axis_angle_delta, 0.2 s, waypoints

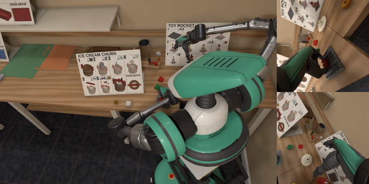R 456 -196 273, 0 0 -100, 100 0 0, 96, tips 15 -12 123, 21 106 124, 4 106 125, -13 107 122, -28 104 102. L 395 -7 24, 32 36 -88, -74 67 1, 15, tips 15 -25 124, 16 -65 125, 7 -45 63, -10 -43 56, -22 -42 51. Base. Camera -219 371 1076, 57 -21 -79, -49 -86 -12

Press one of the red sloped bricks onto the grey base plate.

right position: 0.1 0.0 0.0
left position: 0.0 0.1 0.0; rotation: 0.65 0.74 0.16 0.4; gripper: 0.2; thumb: 0.0 0.1 0.0; index: -0.1 0.0 0.0; middle: 0.0 0.0 0.0; ring: 0.0 0.0 0.0; little: 0.1 0.1 0.1
base: 0.0 0.0 0.1
